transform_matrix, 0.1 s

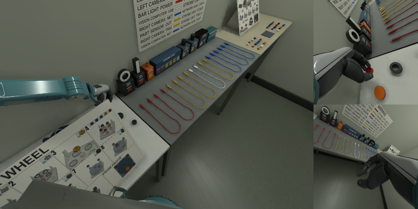R 472 -438 343, 0 0 -100, 92 39 0, 34, tips 15 22 124, 24 71 125, 6 71 125. L 516 337 66, 0 1 -100, -99 14 0, 17, tips 15 -29 125, 24 -62 125, 6 -60 125. Base. Head 10 52. Camera 122 13 619, 60 11 -79, 18 -98 0
right matrix: -0.388 0.922 0.004 0.472 0.922 0.388 0.001 -0.438 0.000 0.004 -1.000 0.343; gripper: 0.034; thumb: 0.015 0.022 0.124; index: 0.024 0.071 0.125; middle: 0.006 0.071 0.125
left matrix: -0.138 -0.990 0.003 0.516 -0.990 0.138 0.006 0.337 -0.007 -0.002 -1.000 0.066; gripper: 0.017; thumb: 0.015 -0.029 0.125; index: 0.024 -0.062 0.125; middle: 0.006 -0.060 0.125
base: 0.000 0.000 0.000
head: 0.181 0.909

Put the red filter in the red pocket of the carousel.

right matrix: -0.388 0.922 0.004 0.471 0.922 0.388 0.000 -0.438 -0.001 0.003 -1.000 0.343; thumb: 0.015 0.022 0.125; index: 0.023 0.071 0.125; middle: 0.006 0.072 0.126
left matrix: -0.390 -0.921 -0.004 0.480 -0.921 0.390 0.005 0.339 -0.003 0.005 -1.000 0.089; gripper: 0.002; thumb: 0.017 -0.044 0.120; index: 0.023 -0.055 0.123; middle: 0.005 -0.053 0.122
